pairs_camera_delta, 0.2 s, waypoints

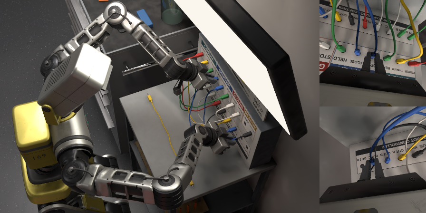R 265 126 1721, 69 14 71, -37 -76 53, 12. L 198 -104 1758, 69 14 71, -39 -76 52, 12. Base. Camera 1603, -1 -56 -83

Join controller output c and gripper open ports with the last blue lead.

R: position x=+19 y=-5 z=+5 rotation rx=+0.2 ry=+0.3 rz=-0.8 grip=-12 | L: position x=+1 y=+0 z=+0 rotation rx=+0.0 ry=+0.3 rz=-0.1 grip=-12 | base forward=+0 left=+0 turn_left=+0.0
